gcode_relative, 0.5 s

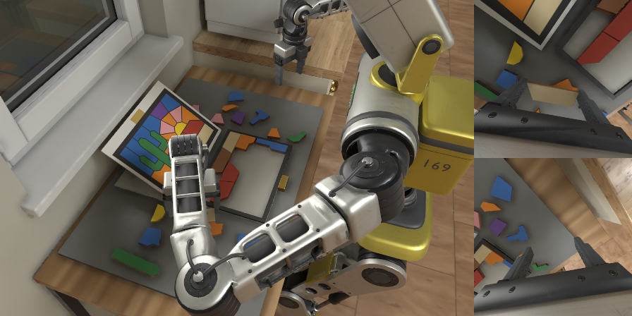R 300 -329 136, 0 0 -100, -50 -87 0, 81. L 396 192 81, 0 0 -100, -90 -43 0, 98. Base. Camera 132 637 839, 22 -63 -75, -94 -33 0

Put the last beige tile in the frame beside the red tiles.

T2 G91 G1 X-7.0 Y-18.2 Z-0.3 A0.0 B0.0 C-21.1 S93.9
